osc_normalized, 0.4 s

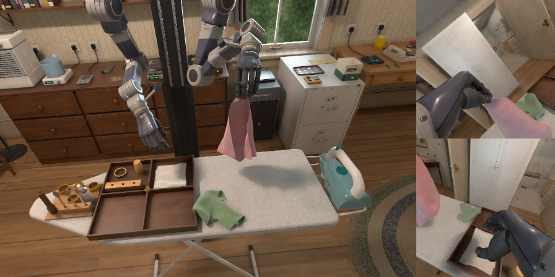R 391 -34 1042, 8 47 -88, 99 4 11, 50, tips 15 14 124, 21 79 125, 4 80 125, -13 80 122, -27 82 109. L 430 238 1247, 45 -13 -88, -85 25 -47, 0, tips 14 -43 125, 23 -51 126, 4 -52 126, -13 -47 121, -27 -49 110. Base. Camera 1123 97 1649, -77 3 -64, 8 100 -5

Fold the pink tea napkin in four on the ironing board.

[0.000, 0.000, 0.000, 0.000, 0.000, 0.000, -0.04, 0.000, 0.000, 0.000, 0.000, 0.000, 0.000, 0.000, 0.000, 0.000, 0.000, 0.000, 0.000, 0.000, 0.000, 0.000, 0.000, 0.000, 0.000, 0.000, 0.000, 0.000, 1.00, 0.000, 0.000, 0.000, 0.000, 0.000, 0.000, 0.000, 0.000, 0.000, 0.000, 0.000, 0.000, 0.000, 0.000, 0.000, 0.000, 0.000, 0.000]
